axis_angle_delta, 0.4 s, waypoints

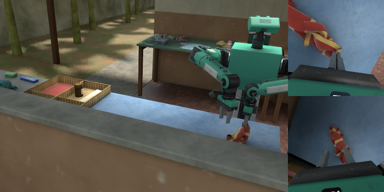R 747 -84 206, 0 0 -100, -71 -70 0, 45. L 541 21 99, 0 0 -100, -100 3 0, 3. Base. Camera 2089 16 903, -84 -35 -41, -40 92 2

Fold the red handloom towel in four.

right position: 0.0 0.4 0.0; rotation: -0.51 -0.15 -0.85 0.3
left position: 0.0 0.4 0.0; rotation: -0.99 -0.08 0.13 0.2; gripper: 0.3
